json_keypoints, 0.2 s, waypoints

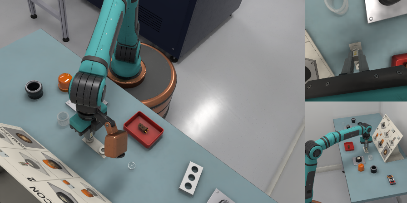R 630 488 46, 0 0 -100, -98 -18 0, 13. Camera 876 900 854, -49 -38 -78, -74 65 15
{"arm": {"points": [629.4, 488.6, 166.0, 646.2, 491.4, 46.1, 613.8, 485.4, 45.9]}}

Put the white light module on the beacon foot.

{"arm": {"points": [629.4, 489.8, 187.5, 643.9, 492.1, 67.6, 616.0, 487.0, 67.5]}}
